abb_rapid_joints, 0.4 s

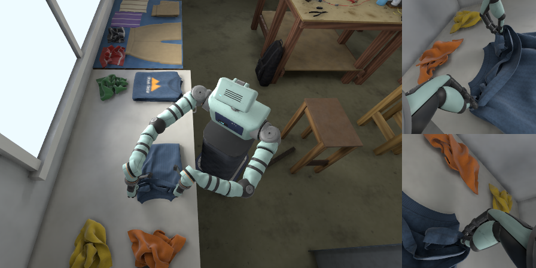R joints 93 36 -46 46 90 -97 33, 728 -192 861, -23 -19 -95, 91 31 -28, 0, tips 12 32 104, 18 44 105, 4 41 104. L joints 87 27 -48 83 96 -116 116, 587 -24 858, -32 -26 -91, -92 -12 36, 0, tips 9 -44 101, 16 -29 100, 2 -47 106. Torso joints 131. Base. Camera 820 209 1932, -46 -26 -85, -58 81 6
T_ROB_R: MoveAbsJ [93.1,35.9,-46.2,46.3,90.2,-97.1,33.2], vmax, fine, tool0;
T_ROB_R: g_MoveTo 0.0;
T_ROB_R: Set_thumb [12.3,32.5,103.9];
T_ROB_R: Set_index [17.7,43.5,105.0];
T_ROB_R: Set_middle [3.9,40.6,104.2];
T_ROB_L: MoveAbsJ [87.4,27.0,-47.7,83.1,96.3,-115.8,115.7], vmax, fine, tool0;
T_ROB_L: g_MoveTo 0.0;
T_ROB_L: Set_thumb [9.0,-44.1,100.7];
T_ROB_L: Set_index [16.2,-29.0,99.6];
T_ROB_L: Set_middle [1.7,-46.6,106.3];
Set_torso [130.5];
Set_base [0.0,0.0,0.0];

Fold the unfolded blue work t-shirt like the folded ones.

T_ROB_R: MoveAbsJ [92.9,33.8,-47.0,43.9,88.5,-95.5,33.0], vmax, fine, tool0;
T_ROB_R: Set_thumb [17.5,64.9,84.7];
T_ROB_R: Set_index [15.8,21.7,92.1];
T_ROB_R: Set_middle [4.3,30.5,98.0];
T_ROB_L: MoveAbsJ [85.0,27.0,-47.0,82.3,94.7,-113.2,112.8], vmax, fine, tool0;
T_ROB_L: Set_thumb [16.8,-67.9,85.3];
T_ROB_L: Set_index [14.5,-17.8,91.8];
T_ROB_L: Set_middle [4.5,-32.2,98.1];
